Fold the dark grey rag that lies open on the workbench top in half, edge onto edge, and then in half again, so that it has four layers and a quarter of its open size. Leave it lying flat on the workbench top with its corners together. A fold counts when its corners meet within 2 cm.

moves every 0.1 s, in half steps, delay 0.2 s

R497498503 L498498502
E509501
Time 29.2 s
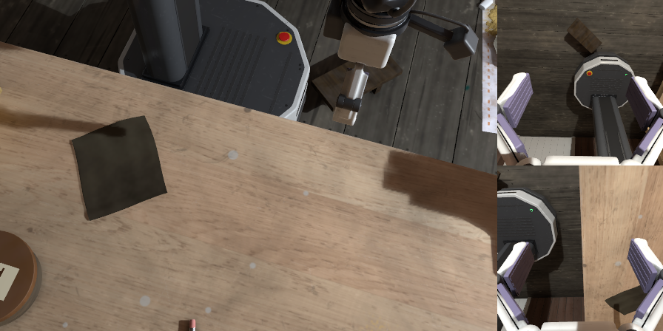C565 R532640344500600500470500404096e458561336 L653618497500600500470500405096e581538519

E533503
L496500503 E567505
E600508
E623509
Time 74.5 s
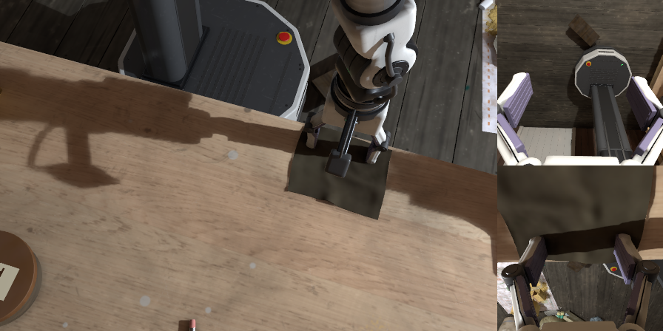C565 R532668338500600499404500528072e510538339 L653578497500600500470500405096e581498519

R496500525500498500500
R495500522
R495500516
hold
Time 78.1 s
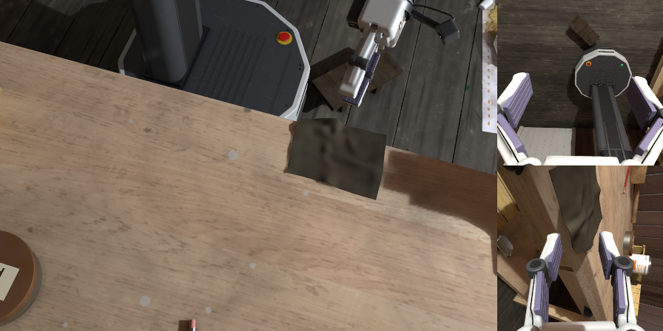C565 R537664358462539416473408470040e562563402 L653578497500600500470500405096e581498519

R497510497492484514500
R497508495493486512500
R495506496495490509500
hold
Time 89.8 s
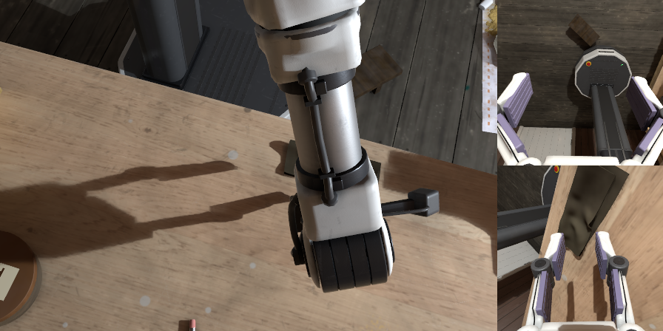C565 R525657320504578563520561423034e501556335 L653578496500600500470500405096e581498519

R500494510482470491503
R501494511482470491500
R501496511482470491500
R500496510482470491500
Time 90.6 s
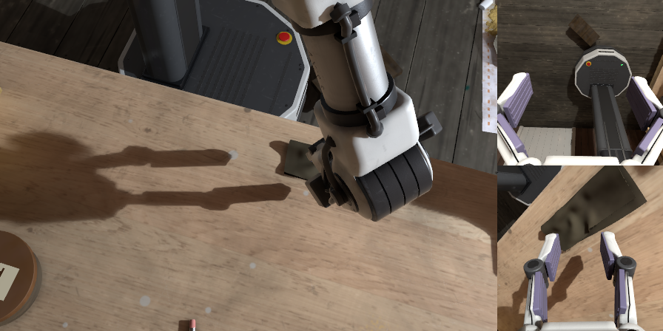C565 R526657323494591541558537427045e498542334 L653578497500600500470500405096e581498519

R503498512482470491505
R503500512482470491500
R502502514482470491500
R502502514482472491500
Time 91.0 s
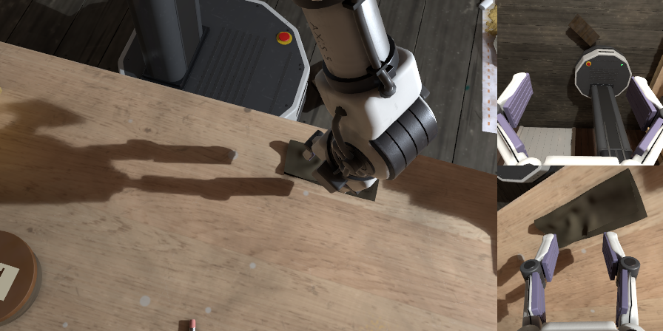C565 R526657325492596528574524437050e496538334 L653578497500600500470500405096e581498519

R502500514480470489504
R502500514480470489500
R500502516483470489500
R502504514483470489500
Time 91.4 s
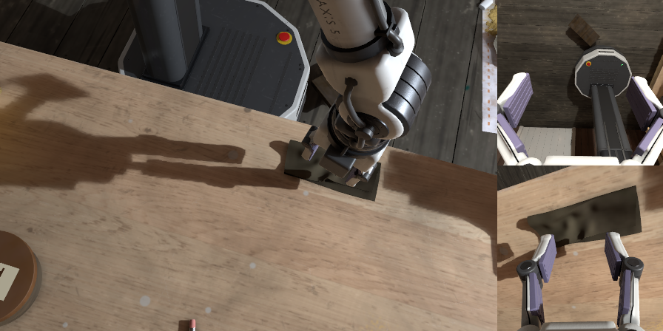C565 R527658327494599514587512451054e494535334 L653578497500600500470500405096e581498519

R502502514486476492500
hold
hold
hold
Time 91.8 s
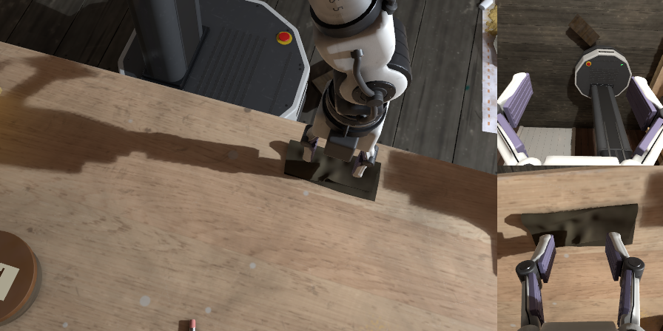C565 R528660329499600502595501469054e493535334 L653578497500600500470500405096e581498519

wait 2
R496496505
hold
R496496505
R496496505
hold
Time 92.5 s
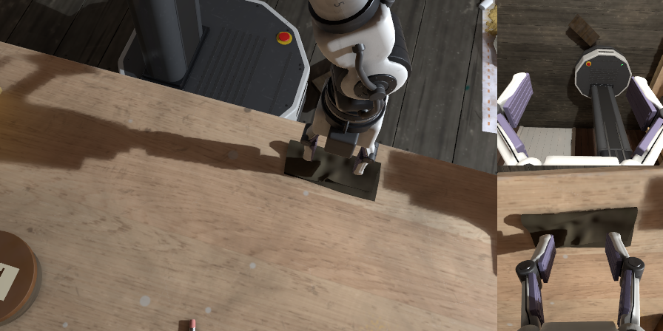C565 R528659329500600501595500470054e492534334 L653578497500600500470500405096e581498519

hold
R499504507
R501512511498498499500
R503516512
R504514514
R503514512
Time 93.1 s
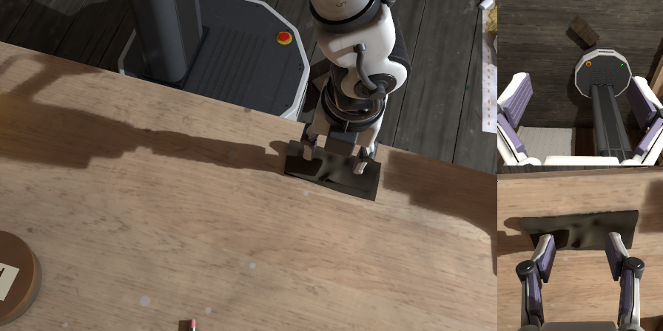C565 R528661330500600501595500470054e494535334 L653578497500600500470500405096e581498519

R503514512
R499510507498504499500
R497506503498508499500
R494504501500512500500
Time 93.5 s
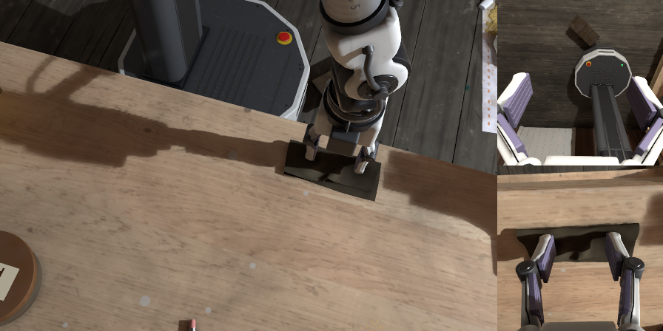C565 R530664332500600500596500471054e500536336 L653578497500600500470500405096e581498519

R496504499500514500500
R496502499500514500500
R496500499500514500500
R496498502500510500500
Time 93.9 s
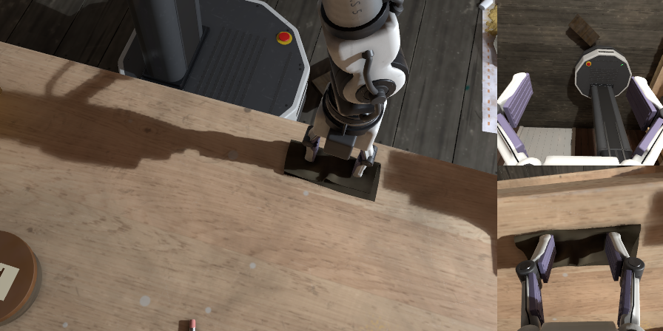C565 R530666332500600500593500464054e502538336 L653578497500600500470500405096e581498519

hold
hold
hold
R496498505497502500500
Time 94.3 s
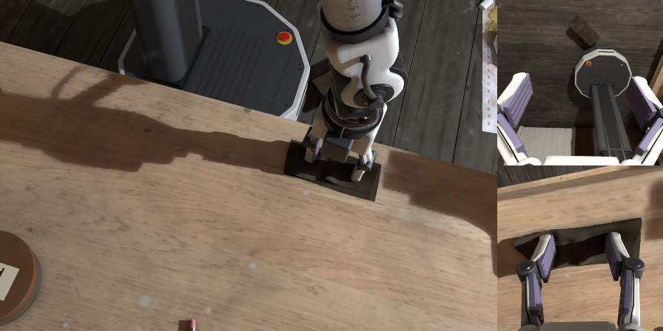C565 R529666331500600500591500458054e502538336 L653578497500600500470500405096e581498519

R496502505497504500500
hold
R497502503
hold
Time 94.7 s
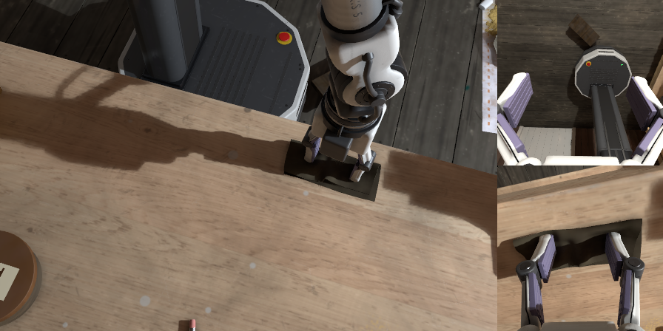C565 R529667331500600499590500456054e502538336 L653578497500600500470500405096e581498519

R497500503500500500505
R499502502500502500500
R500502500500504500500
hold
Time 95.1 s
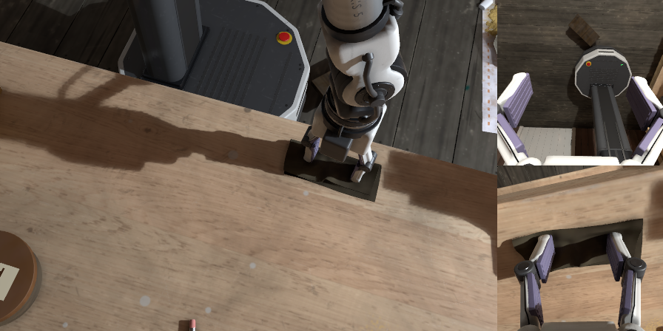C565 R529667331500600499590500456056e503538336 L653578497500600500470500405096e581498519

hold
hold
R499498502500504500500
R497500500500512500500
R496500499500520500500
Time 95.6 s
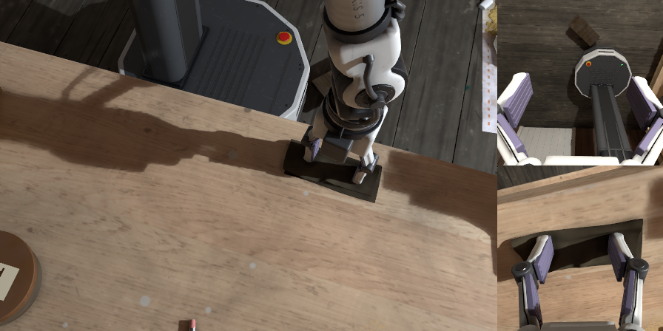C565 R530667331500600500589500455060e503539336 L653578497500600500470500405096e581498519

R494500498500528500500
R494500498500530500500
R494500498500532500500
R493498499500530500500
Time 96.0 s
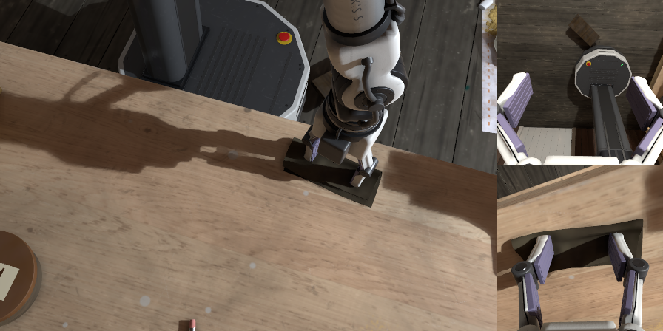C565 R530667330500600500583500444059e503539336 L653578497500600500470500405096e581498519

R493500499500526500500
R494500501498518499500
hold
R495500503500504500500
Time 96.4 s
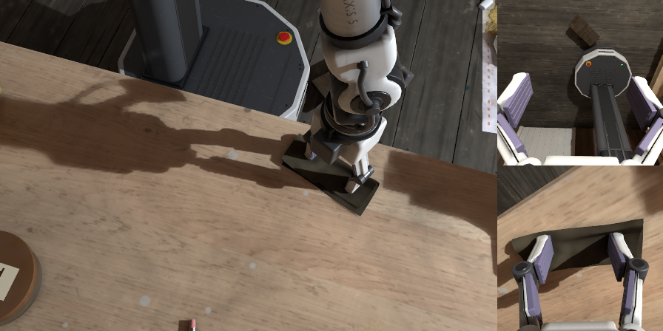C565 R529667329500600500572500431059e502539336 L653578497500600500470500405096e581498519

hold
hold
R497500503500502500500
R497500503500514500500
